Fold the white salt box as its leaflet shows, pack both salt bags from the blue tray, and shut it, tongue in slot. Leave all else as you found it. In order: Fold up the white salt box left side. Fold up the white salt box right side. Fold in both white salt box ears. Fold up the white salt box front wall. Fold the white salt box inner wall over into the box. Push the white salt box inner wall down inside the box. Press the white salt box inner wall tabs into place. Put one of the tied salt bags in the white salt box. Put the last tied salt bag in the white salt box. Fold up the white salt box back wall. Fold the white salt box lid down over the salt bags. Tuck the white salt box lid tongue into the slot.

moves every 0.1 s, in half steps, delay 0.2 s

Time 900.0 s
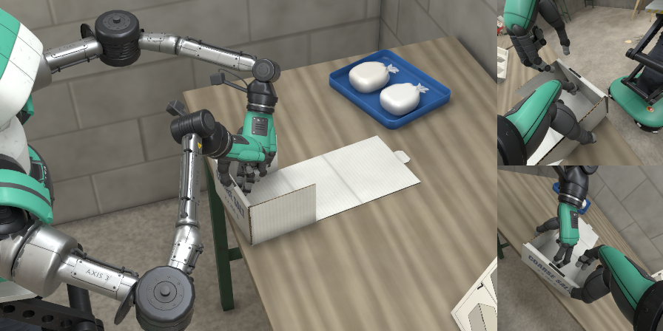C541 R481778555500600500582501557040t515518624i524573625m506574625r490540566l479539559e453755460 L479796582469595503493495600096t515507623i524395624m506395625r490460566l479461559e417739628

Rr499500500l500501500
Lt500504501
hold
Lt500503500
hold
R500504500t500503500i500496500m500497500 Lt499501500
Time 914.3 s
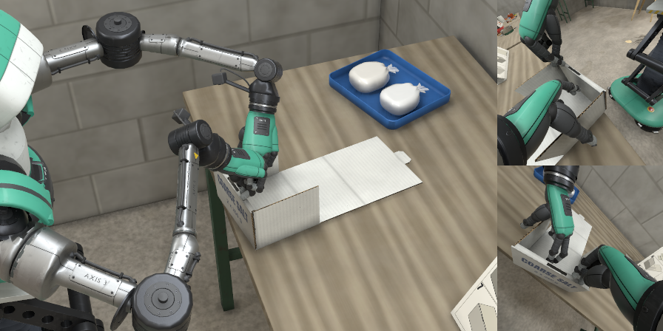C541 R483783551501600500590499543000t515564615i522545623m505538618r490543557l478542551e452757457 L480796582469595503493495600096t515511623i524395625m506395625r490460566l479461559e418739627

Rt507516488i498487493m499495497r500500499
R497522499t505515489i497492496m499495497
Rt504512492i497493497m500497498r500500499
Rt504512492
R497524499
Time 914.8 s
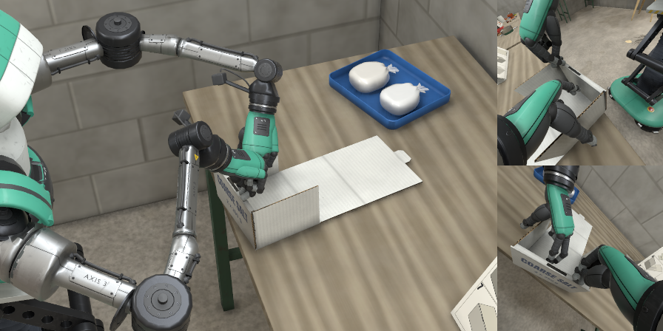C541 R483783551501600501590499543000t515565615i521541621m505537618r490543556l479542551e452757457 L480796581469595503493495600096t515511623i524395625m506395625r490460566l479461559e418739627

R497524499
Ri497495498
hold
hold
hold
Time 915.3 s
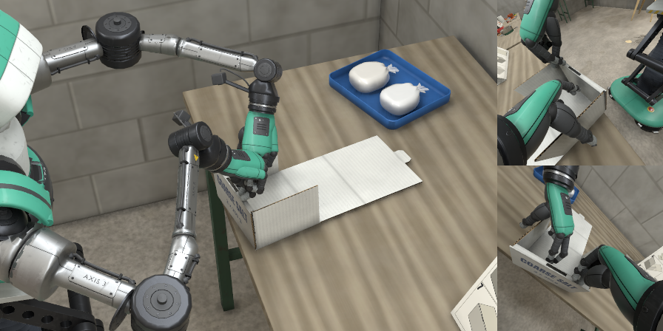C541 R483783550501600500590499543000t515565615i522540620m505537618r490543556l479542551e452757457 L480796581469595503493495600096t515511623i524395625m506395625r490460566l479461559e418739627

hold
hold
hold
hold
hold
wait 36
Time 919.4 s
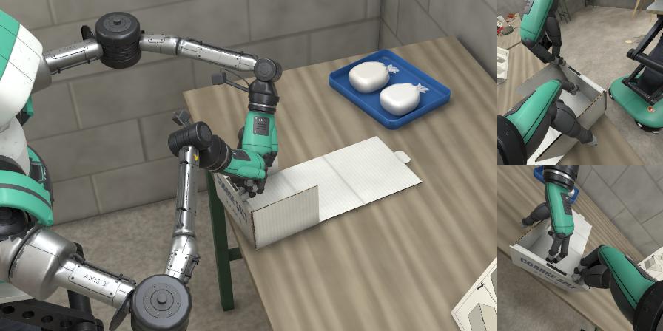C541 R483783550501600500590499543000t515565615i522540620m505537618r490543556l479542551e452757457 L480796581469595503493495600096t515511623i524395625m506395625r490460566l479461559e418739627

hold
hold
hold
hold
hold
hold
hold
hold
hold
hold
hold
Rt504511492
hold
Rt504512492
Rt504514490i497494497m499496497
hold
Rt504514491
Rt505514490i497492496
hold
Rt504513491
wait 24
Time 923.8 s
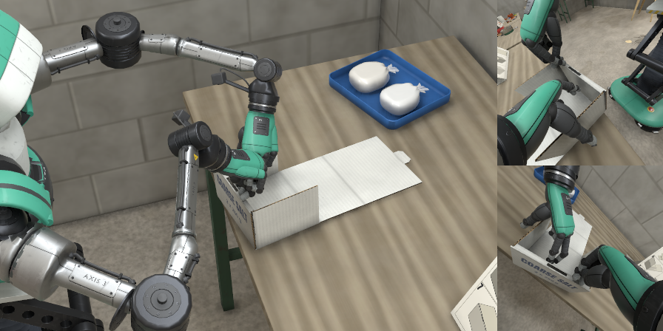C541 R483783551501600501590499543000t515565614i521541620m505537617r490543556l479542551e452757457 L480796582469595503493495600096t515511623i524395625m506395625r490460566l479461559e417739627

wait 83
R499516498t504512491i497493496m500497498 L502492499
R498506496t503503498i499498499m500502501r500499502l500499501 L503482501m500499500
R500490496501500502500t501482507i501510503m501515506r500498506l501498504 L507466501
R505472493504500503500t500475510i502512504m501516507l501498507 L510452502501498497500e501472497
R520456486512496506500t499469511i501515504m501521508 L511436508504494494500t500501500i500499500e494462505
R532456478520494508500t499473511i502510504m501517508r500500502 L512430521506488490500e487460515
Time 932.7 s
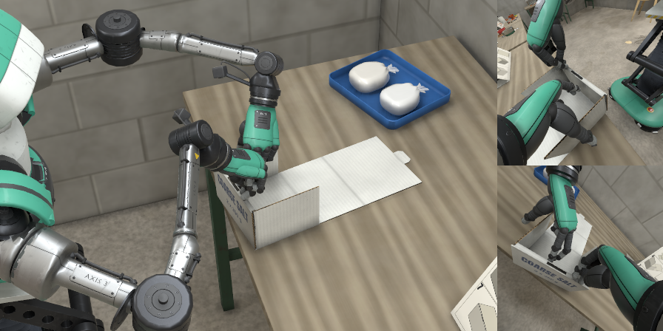C541 R483782550499600501590500543000t516565613i522545622m505539617r490541560l479540554e452757457 L481790582469595503493495600096t515511623i524395625m506394625r490460566l479461559e418738627

R539468470528494511500t499468511i502514503m501519507r500500502l500500502 L514440544508484485500e474462530
R544480466530492512500t499472511i502510503m501517508r500500502 L515454568508480480500
R540492468528492511500t499467511i502515503m501522508r500500502 L511476588509476478500
R534500473522494509500t499471511i502511504m501518509r500500502 L511492601509476478500
R531502476520496508500t499466512i503516505m501519509 L512498608510478480500e453494545
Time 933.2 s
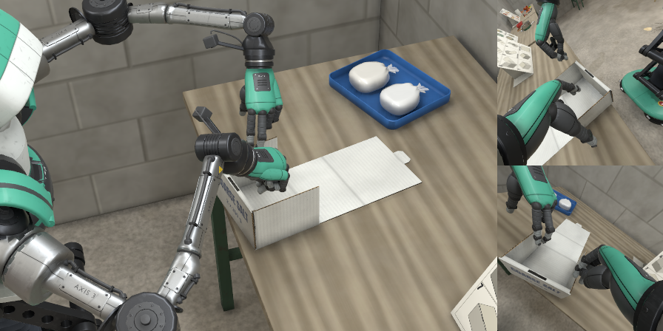C541 R492773544490597521587499548000t516565613i522546621m505539616r490541564l479539559e448755447 L485775593482598506477490597096t515512623i524395625m506394625r490460566l479461559e412728633

R533504476522496509500t499470512i502513505m501520510 L512498608512478479500e453492540
R533504476522494509500t499465512i502518504m501523509 L511500606511476477500e448496540
R531502476521494508500t499471512i502512504m501519510 L509502607511476477500
R529500477520496508500t499465512i503517505m501523510 L510500608511476477500
R527502478520496508500t500465512i502523505m501528510 L512500609511476477500
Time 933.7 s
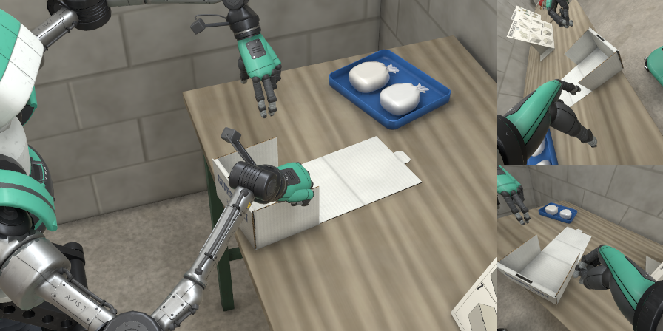C541 R501773538480590540585496553000t516564612i522546620m505539614r490541566l479539559e443758441 L489775623501599514454488588096t515512623i524395625m506394625r490460566l479461559e399726646

R521502483516496506500t500458512i503524505m501534510 L516506608513476476500e467502520
R515502489509498505500t499451513i502532505m501539511 L517516605513476476500
Rt498450514i504537506m501544512 L517524600513476476500
R502498499503500501500t498451513i502539507 L516530599513476476500
Rt499453513i502540508 L515530597511476477500
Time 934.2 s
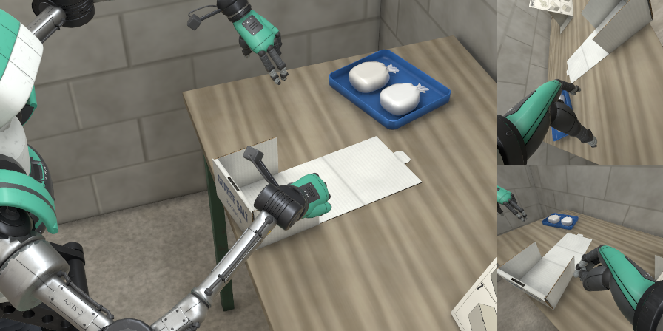C541 R506773534473582550584494554000t516561612i522546618m505548614r490541566l479539559e441760439 L494777653518595526433492574096t515512623i524395625m506394625r490460566l479461559e389728652

R500500500t501468502i499519500m501515501 L514528589512478479500
L510520566509482482500
Ri500503500 L505512542506488488500
Rt500497500 L502504519
hold
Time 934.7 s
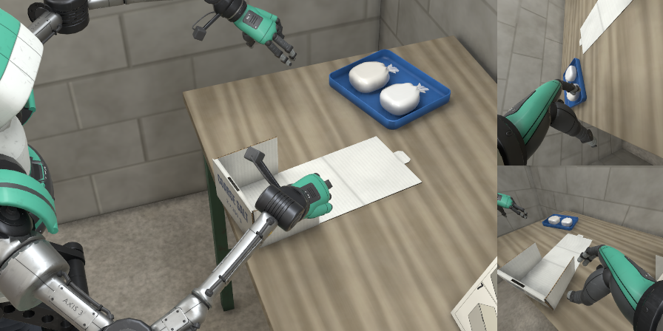C541 R507773534473582551584493554068t515506624i524589625m506589625r490541566l479539559e441761439 L498783676528588539419500558096t515512623i524395625m506394625r490460566l479461559e385734655

L500500500502500499500
L500500500
hold
hold
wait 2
L501500497
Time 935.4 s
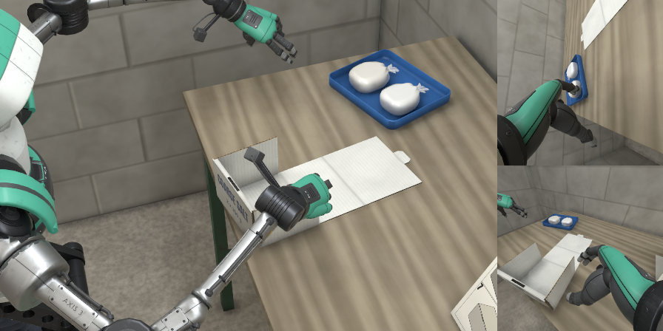C541 R507773534473582551584493554070t515504624i524589625m506589625r490541566l479539559e441761439 L498783678529587541418500557096t515512623i524395625m506394625r490460566l479461559e385734655

Le502492499
hold
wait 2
B501501498
B506505492
B513511484
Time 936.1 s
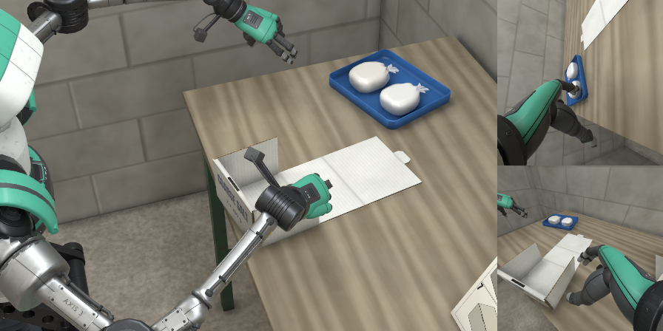C541 R507773534473582551584493554070t515504624i524589625m506589625r490541566l479539559e441761439 L498783677529587541418500558096t515512623i524395625m506394625r490460566l479461559e385733655

B519516476
R505504506498500501500 B525520468
B530523462
B533526458
B535528455
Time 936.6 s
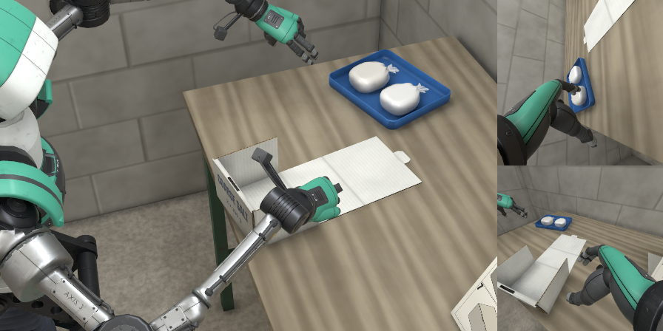C541 R512773532477582553587493548070t515504624i524589625m506589625r490541566l479539559e440761442 L514783675532587539423500563096t515512623i524395625m506394625r490460566l479461559e400733661

B536529453
B536528454
B535526457
B531524461
B526521466
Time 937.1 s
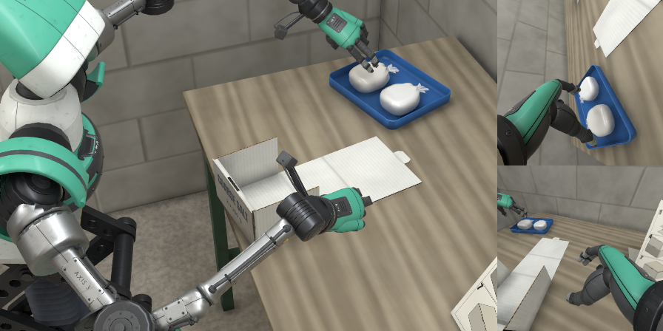C541 R525773525486582556594494533070t515504624i524589625m506589625r490541566l479539559e439761449 L551784666537587533434500575096t515512623i524395625m506394625r490460566l479461559e436733671

B521517473
B515512481
B508507490
hold
hold
